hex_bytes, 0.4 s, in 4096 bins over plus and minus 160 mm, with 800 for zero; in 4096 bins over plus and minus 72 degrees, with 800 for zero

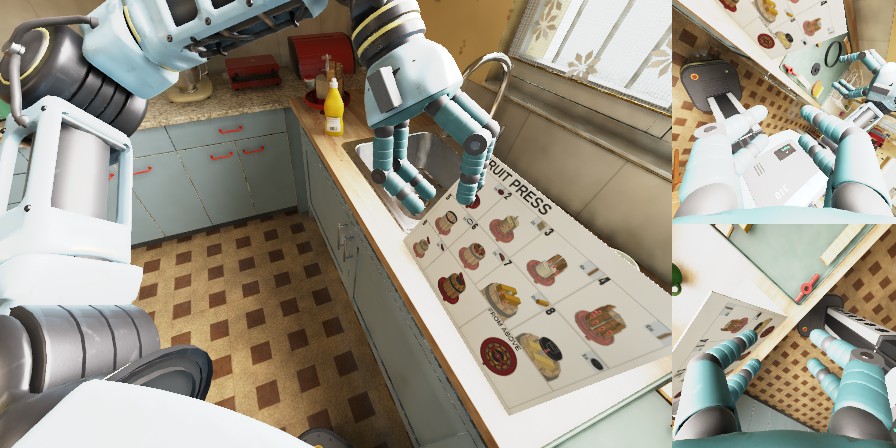R 351 263 67, 0 100 0, -48 0 -88, 54, tips 18 -35 131, 19 35 131, -19 35 131, -19 -35 131. L 109 175 213, 43 78 -46, 69 -61 -38, 34, tips 19 25 131, 19 -25 131, -19 -25 131, -19 25 131. Base. Head 29 47. Camera 1492, 0 73 68, 100 0 0

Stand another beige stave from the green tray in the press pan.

7FE8027FF80080080082D8008008008008008008008008008008008007FD7FE7FE800800800B2780080080080080080080080080080080080079A6C3821800800
